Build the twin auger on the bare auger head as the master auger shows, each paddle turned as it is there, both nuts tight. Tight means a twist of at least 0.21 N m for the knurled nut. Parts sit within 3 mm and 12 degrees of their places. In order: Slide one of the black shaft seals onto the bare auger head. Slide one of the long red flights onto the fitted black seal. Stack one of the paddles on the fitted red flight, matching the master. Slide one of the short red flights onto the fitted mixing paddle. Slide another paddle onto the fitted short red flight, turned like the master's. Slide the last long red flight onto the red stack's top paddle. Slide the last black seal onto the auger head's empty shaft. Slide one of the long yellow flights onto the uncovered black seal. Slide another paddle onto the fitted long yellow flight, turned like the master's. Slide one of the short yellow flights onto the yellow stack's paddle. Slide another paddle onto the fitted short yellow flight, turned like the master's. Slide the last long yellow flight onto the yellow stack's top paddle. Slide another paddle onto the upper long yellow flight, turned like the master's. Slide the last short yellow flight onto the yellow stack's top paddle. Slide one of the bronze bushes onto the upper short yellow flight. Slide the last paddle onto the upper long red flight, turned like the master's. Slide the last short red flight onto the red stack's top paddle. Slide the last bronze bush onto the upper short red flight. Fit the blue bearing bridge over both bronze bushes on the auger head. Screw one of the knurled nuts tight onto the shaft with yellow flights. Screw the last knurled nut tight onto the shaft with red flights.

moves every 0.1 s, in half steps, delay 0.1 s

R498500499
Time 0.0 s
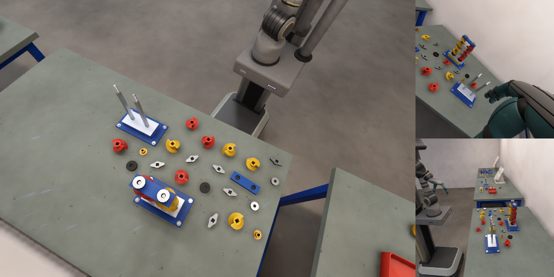C564 R494575417500600500444500417080t513490603i518589604m503590605e581550441

Rm500499500
Ri498500500m500484499
Ri496500500m500463488
Ri496500500m501453468
Ri497500500m502465463
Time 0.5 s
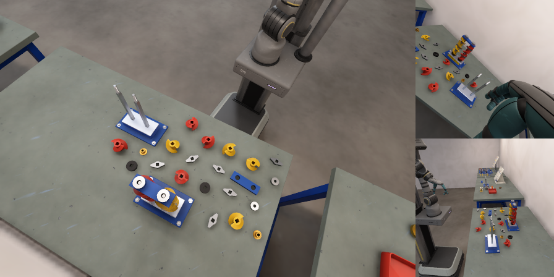C564 R494575417500600500444500417072t513490603i515589604m503561599e581550441

Rm501485474
Rm501496489
Rm500499494
hold
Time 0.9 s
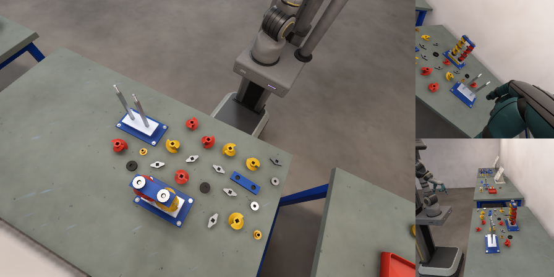C564 R494575417500600500444500417060t513490603i513589604m505537566e581550441

Rm500500497 B502497501
B506491502
B512481505
B518472507
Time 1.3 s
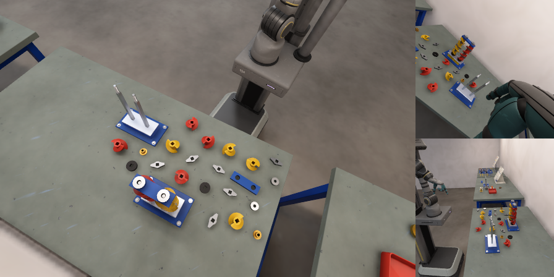C564 R492575417500600500445500417060t513489603i513589604m505536563e580550441

B524463510
B530455512
B534449513
B537444514
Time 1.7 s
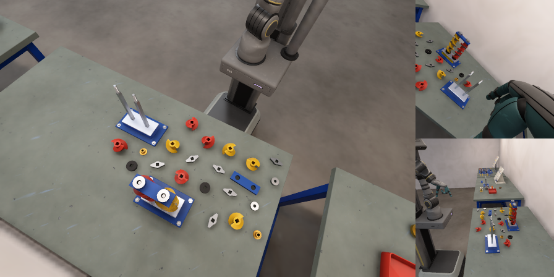C564 R471575414500600500448500415060t513489603i513589604m505536563e557550441

B539441515
B540439516
B540440516
B538442516
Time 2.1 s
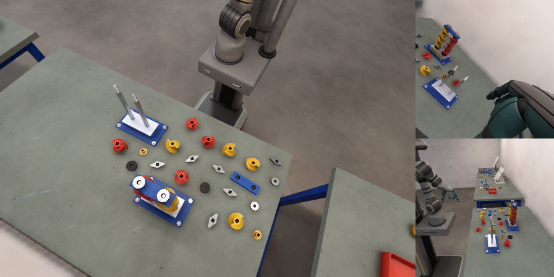C564 R444575409500600500451500413060t513489603i513589604m505536563e528550439

B536446514
B532451513
B528458511
B522466509
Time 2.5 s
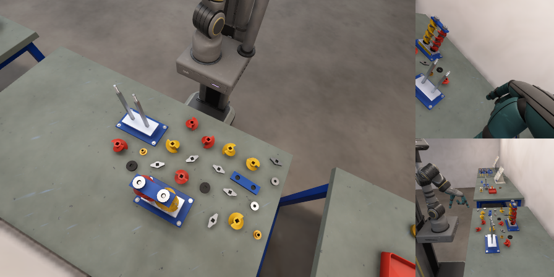C564 R423575404500600500454500411060t513489603i513589604m505536563e510550438

B516475506
B510485504
hold
hold
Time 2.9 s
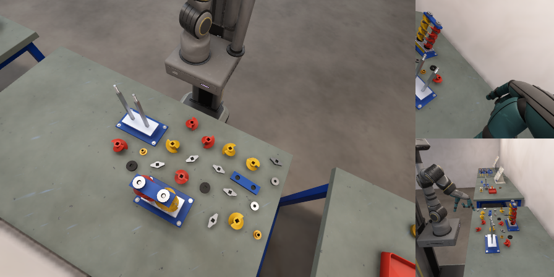C564 R413575401500600500456500410060t513489603i513589604m505536563e496550436

hold
hold
hold
R501510479499494497500t500504501i500497501
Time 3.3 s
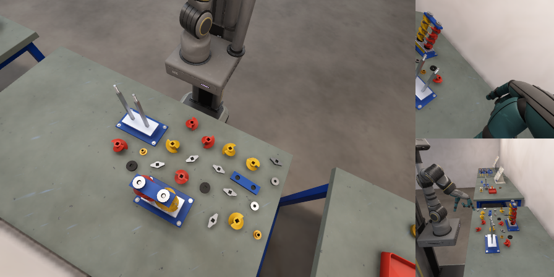C564 R413575401500600500456500410060t513489603i513589604m505536563e496550436

R505522455499488496500t500509501i500491501
R513540424498480493500t500512501i500489501
R521552401496474492500t500506501i500494501
R534560387495470490500t500511501i500490501m500500499
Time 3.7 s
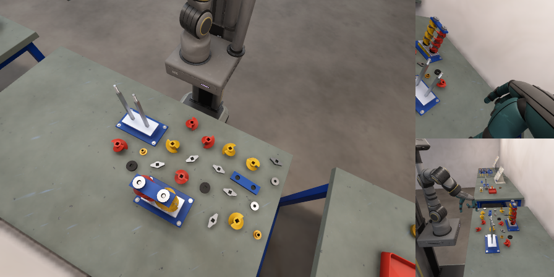C564 R415579393503600499463500407045t513499605i513579605m505536563e495549435

R546562383496468488500t500502500i500498500m500501500
R560562386497468486500t500501499i500498499m501500500
R572558390496468488500t500500499i500500499m500500501
R582558396498472489500t501516499i501483499m500500498
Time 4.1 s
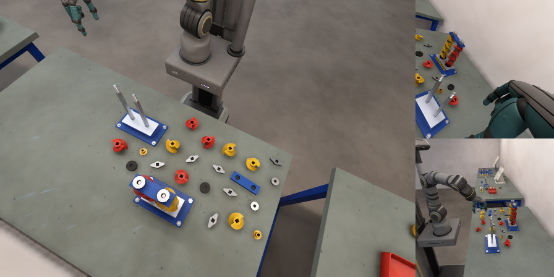C564 R424590372510599498482500402039t513503605i513575605m506537562e492549431

R587558400498474489500t500501500i499500500m499500500
R588564402498480487500
R586570401498484487500i499508500m500500501
R585576401498490487500i500503500
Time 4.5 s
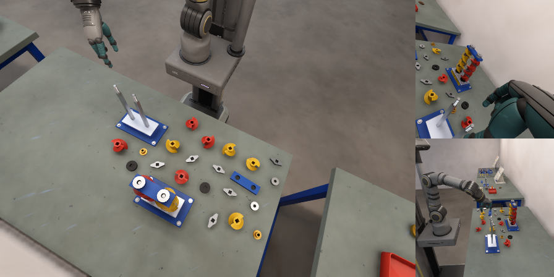C564 R440601355518598500497500400035t513507605i512572605m505537562e492549428

R581580399498492487500
R579584399498494487500
R576586400500496487500
R576586402500498487500
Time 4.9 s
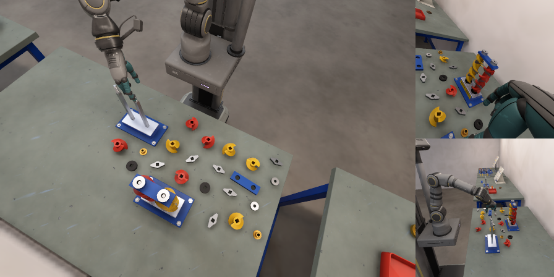C564 R454615337526597501502500400038t513505605i513574605m505537562e489550420

R576586402500500487500
R576586400498500487500
R576588400498500487500
R575588399498500487500
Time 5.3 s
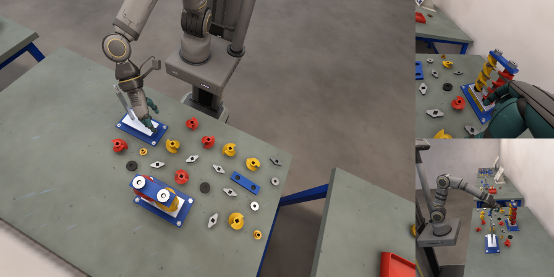C564 R469631319533594502503501400038t513505605i513574605m505537562e487553407

R575588399498500489500
R575586399498500489500
R575586399498500489500
R574586401498500487500
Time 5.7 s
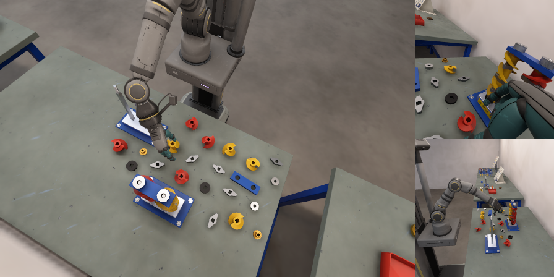C564 R484648300541591503504501400038t513505605i513574605m505537562e484565387

R574588401498500487500
R570588406498500487500
R561586414498500489500
R544576437
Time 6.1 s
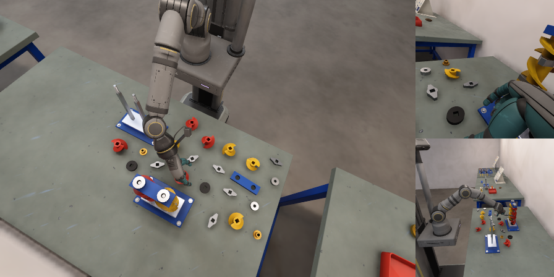C564 R496662285548588503505501400038t513505605i513574605m505537562e484577376

R524560462
R508536484498500499500
R500514494498500499500
hold
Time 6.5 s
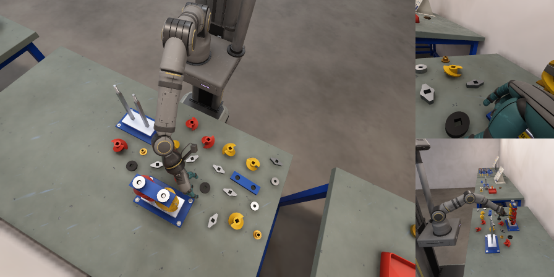C564 R501672278550587503505501400038t513505605i513574605m505537562e485590368

R498498499
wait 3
R497498501
R496496501
hold
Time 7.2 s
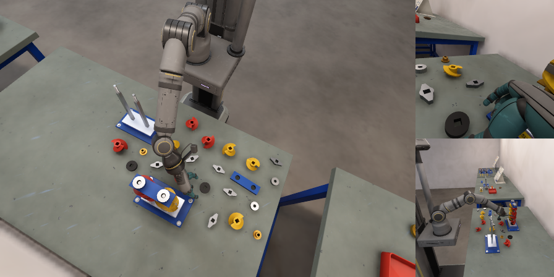C564 R501672278550587503505500400038t513505605i513574605m505537562e485591368

hold
hold
R516510502e512504496
R533522503
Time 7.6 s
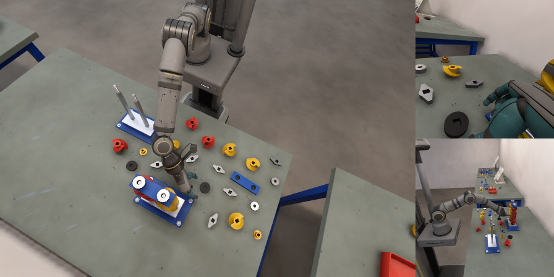C564 R501672278550587503505500400038t513505605i513574605m505537562e485591368

R545534505
R539538503
R526540503
R512536502
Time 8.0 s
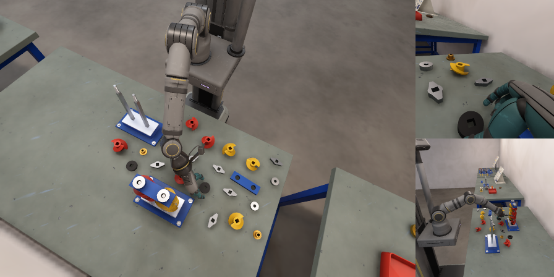C564 R508679279550587503505500400038t513505605i513574605m505537562e487594367

R504522501
R497510501
R497502501
hold
Rt499500500
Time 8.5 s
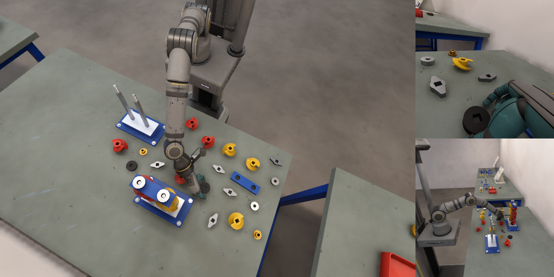C564 R509681279550587503505500400035t514507605i513572605m505537562e487595366

Rt499503500i500498500
Rt499505500i500496500
hold
Ri500496500
Rt499504500i500495500
Rt499504500
Rt499504500i500495500
Rt499504500i499495500
Rt499504500
Rt499504500i500495500
Rt499504500i500495500
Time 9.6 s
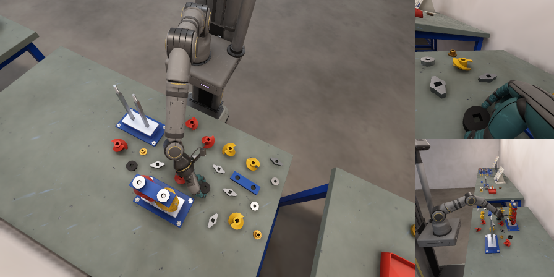C564 R509681279550587502505500400026t514512605i513565606m505537562e487595366

Rt499504500i500494500
Rt499501500i500498500
Rt499506499i500494499m500500499
Rt500510499i501489498m500500497
Rt500513498i501487497
R497498501m500500497
R497478503t500514498i501488498m500500497
R490450505
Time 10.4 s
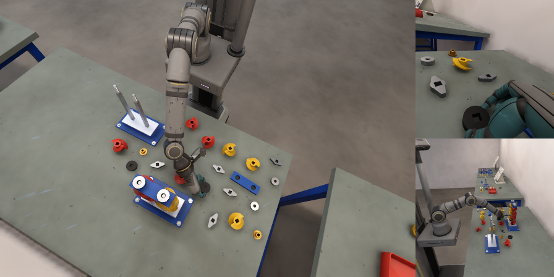C564 R509681279550587503505500400023t514514605i513561605m505537559e487595366

R467418520500498500500t500509499i501492499m500500497
R442402537500496500500t500505499i501495499
R417396553500494500500t500506499i501494499m500500498
R404396561501492498500t500508499i500492499
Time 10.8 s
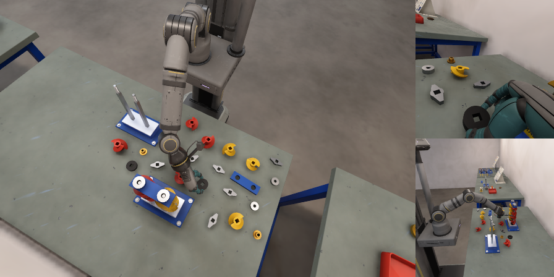C564 R504670282550587503506500400023t513514605i513562605m505537556e486586370

R396398565501492498500t501509499i501491499m500501498e477432553
R395400566503492499500t501511498i501490498
R397400569502492501500t501512498i501488497
R394400570502492501500t501513498i501487497m500500499
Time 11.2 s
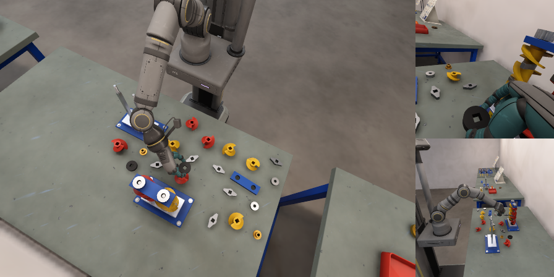C564 R485650294550587505510500401023t513514604i513562605m505538554e480571382

R394400570
R396402571501494498500i502488498
R396404575
R397406580
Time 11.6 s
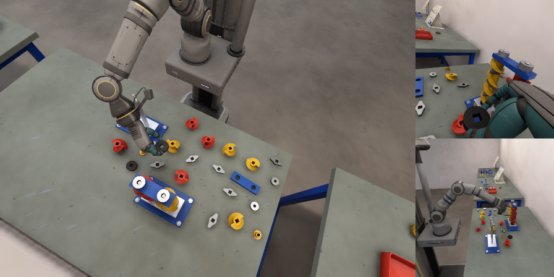C564 R469635305549587506513500401022t513514604i512561605m505538553e477566389

R400414589
R403424597502494501500
R406444608502488501500
R409458616503482499500
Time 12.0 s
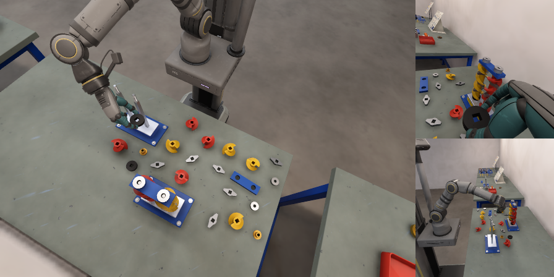C564 R452620320549587507515500401022t513515604i513561605m505538553e474561397

R414476620501478498500
R423488615501478498500
R441510587500482500500
R462524559502488501500
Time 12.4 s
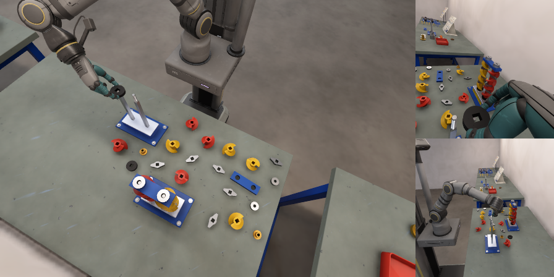C564 R435614342548587513527499404022t513514604i513561605m505538553e467562403

R482524527
Rt501509499i501492499
Rt500505499i500495499
Rm500500501
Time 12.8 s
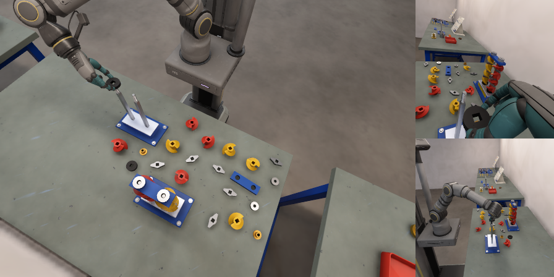C564 R432617348547587515531500405022t513514604i513562606m505538553e465563403

Rm500500502
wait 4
R500500500
hold
hold
R500500500500498500500
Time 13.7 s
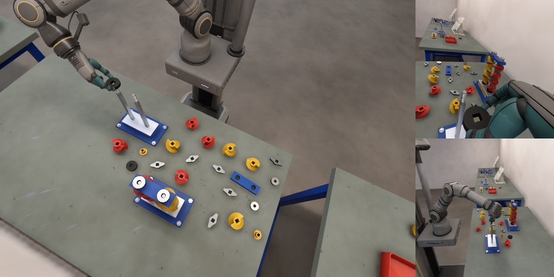C564 R432617348547587516531500405023t513514604i512562605m505538555e465563403

R499504502500496500500
R499520502
R499536502
R500550500
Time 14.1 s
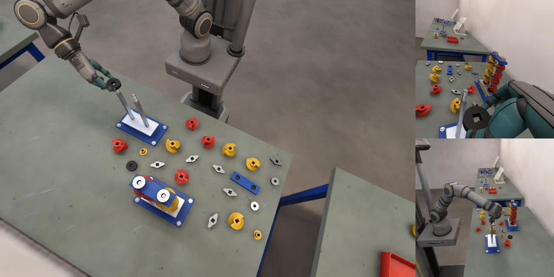C564 R432619348547587516533500405023t513514604i512562605m505538555e465563402

R500554500
R500560500e491514484
R498568499e490518481
R500592500
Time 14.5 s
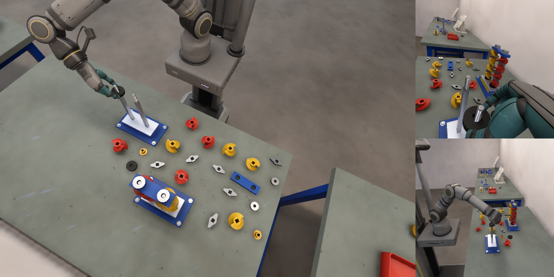C564 R432629348547587516533500405024t513513604i512562605m505538555e463565401

R500612500500500500500
R500628500
R500630500t501508499i502493499
R500626500t501509499i502492499
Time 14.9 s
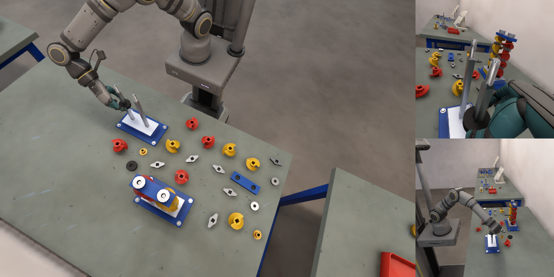C564 R432649348548586517533500405024t513513604i512562605m505538555e459571397

R500616500t501511499i502490498m500500499
R500592500t501512499i501489498
R500566500t501513498i501488497m500500498
R500534500t501514498
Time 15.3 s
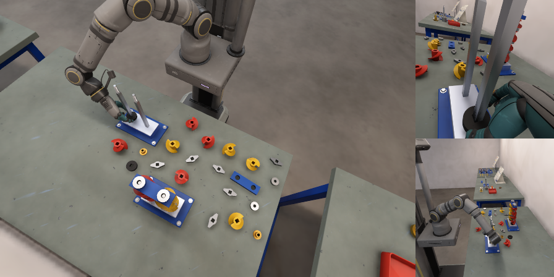C564 R432669348548586517533500405023t513514604i513562605m505538554e453580393

Ri501488498
Rt501509499i501492499
Rt500510499i501490499
Rt501512498i502489498
Rt500510499i501491499
Rt500503500i500497500
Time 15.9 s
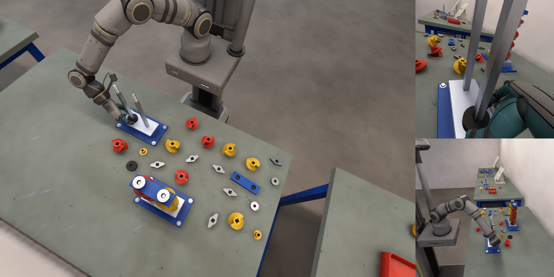C564 R432671348547587516533500405024t513513605i513562606m505538553e452583392

Rt500499500i500501500
Rt500499500i500502500
R500500500t500498500i500502500
R492484497t500498500i500503500
R477468492t500494500i500507500m500500501
R449454482t500493500i500509500m500499505
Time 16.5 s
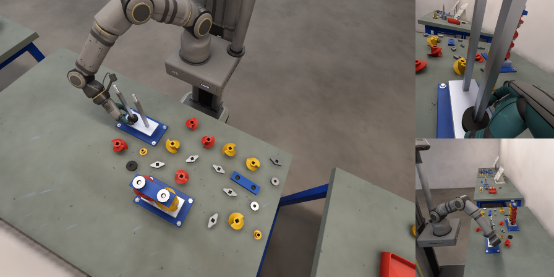C564 R431670348547587516533500405028t513511605i513565606m505538553e452583392

R428456470500504500500t500496500m500498506
R430474453500518500500t499499500i500503500m500499506
R445494435500534500500m500500505e488538487
R460496422500548500500e497522484
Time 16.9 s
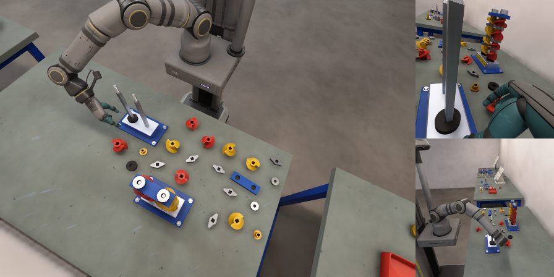C564 R419664340549587513524501403036t513506605i513573606m505536560e448589392

R467486414498554499500e508506484
R474480418498556499500
R483484428497554501500m500500501
R492502450499542502500
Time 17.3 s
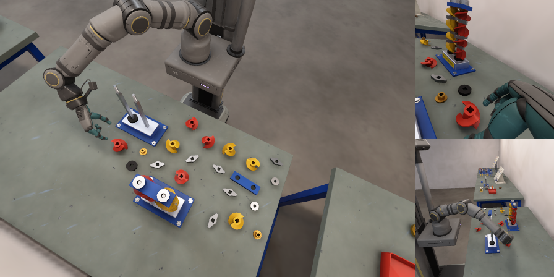C564 R414662327551586498496500400036t513506605i513573606m505536562e449590390

R498518470499526502500
R500522487500512500500
hold
hold
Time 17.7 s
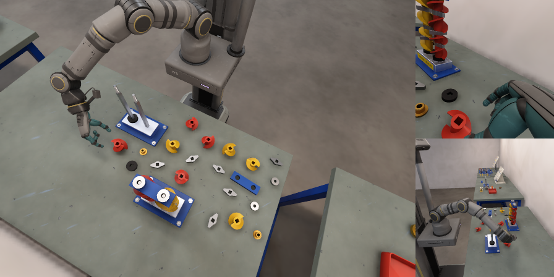C564 R414664321549586491481500402035t512506605i513573606m505536563e451588388

hold
hold
R516510497t500504500i500496500
R534520495
R544532490i500496500
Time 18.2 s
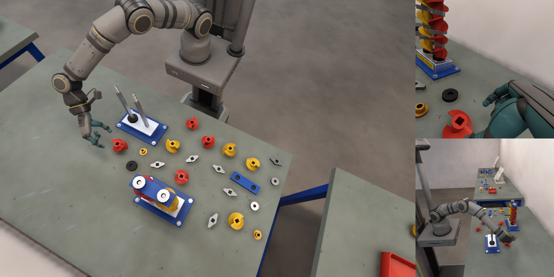C564 R415665321549586490481500402033t513508605i513571606m505536563e452588388

R541538493t500503500i500496500
R525538494
R513534498t500507499i500493499m500500498
R503522499t500499500i500499500m500501500
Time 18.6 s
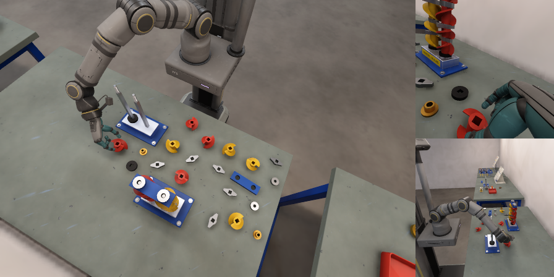C564 R422672320549586490481500402025t513512605i513565605m505536562e453588387

R500512500t500501500i500501500m500500501
R500502500t500499500m500500501
hold
hold
Rt500505500i500495500
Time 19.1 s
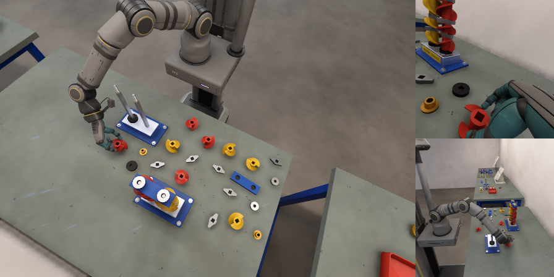C564 R422674320549586490481500402025t513513604i513566605m505537563e453589387

hold
Rt500505500i500495500
Rt500504500i500495500
Rt500504500i500495500
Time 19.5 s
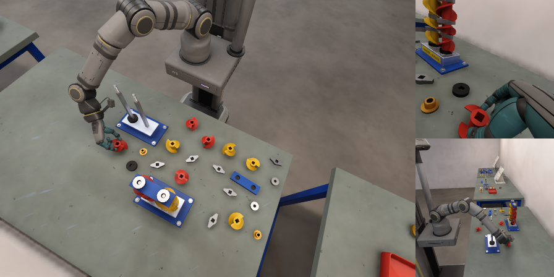C564 R422674320549586490481500402018t513518604i513561605m505536563e453589387

Rt500504500i500495500
Rt500504500i500495500
Rt500501500i500499500
Rt500505499i501494499m500500499
Rt500509498i501490497m500500497
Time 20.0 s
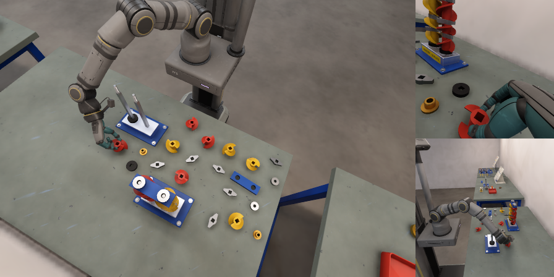C564 R422674320549586490481500402013t513520605i513557606m505536563e453589387

Rt501512497i502487496
Rm500500497
R500486500t501513497i501488497m500500497
R497464501
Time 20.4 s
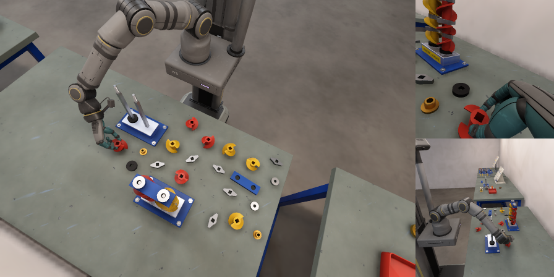C564 R422674320549586490481500402012t513521604i513555605m505537560e453589387

R490430503m500500497
R480400508
R469376510
R463364514i502487496m500500498
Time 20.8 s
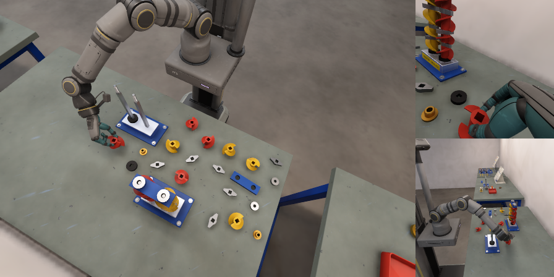C564 R420664320549586490481500402012t513522605i512555606m505537556e454584388

R463358519500500500500
R468354523500502500500e520460522
R489354526500504500500m500501498
R514356531500508500500
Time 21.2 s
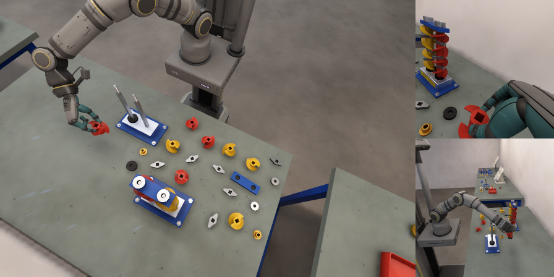C564 R414640323549587490480500402012t513521605i512555605m505537554e457576393

R542370549500512500500
R562390571500516500500
R572414590501518498500
R573436599501518498500
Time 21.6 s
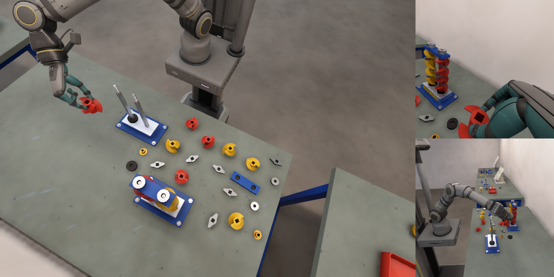C564 R419616331548587486473500404012t513521605i512555605m505538553e468562401

R561462590501514498500
R546494568501510498500
R526512539503506499500
R511514517
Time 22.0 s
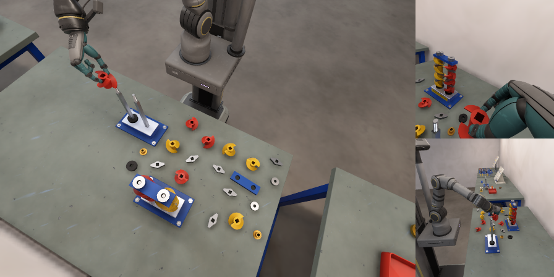C564 R431608346546587481464499407012t513521605i512555605m505538553e483552417

hold
hold
hold
R498518499
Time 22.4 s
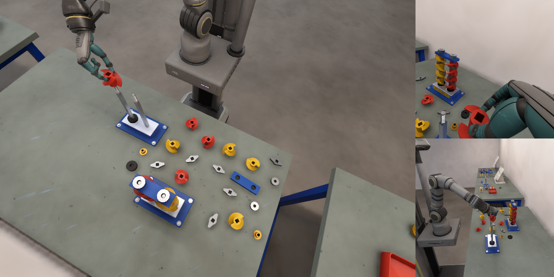C564 R432609349546587482463500407012t513521605i512555605m505538553e484551419

R498536499
R498552499500502500500
R500554500
R500558500
